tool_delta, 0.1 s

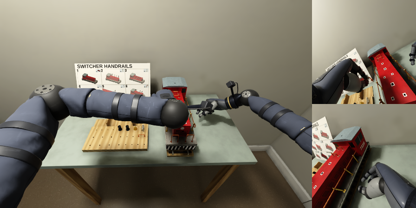R 228 484 485, -74 59 -31, -17 29 94, 4, tips 15 32 125, 16 60 125, 6 43 74, -10 40 66, -21 39 59. L 41 368 405, -1 92 40, 15 39 -91, 0, tips 15 -40 124, 17 -54 125, 7 -44 67, -10 -41 59, -22 -40 54. Base. Camera 1372, 0 65 76, 100 0 0

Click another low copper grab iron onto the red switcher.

R500500500t500500499i500500500m500500499r500500500l500500500 L535499503501500500500t501495498i501504499m500500500r500500500l500500500 B500500500
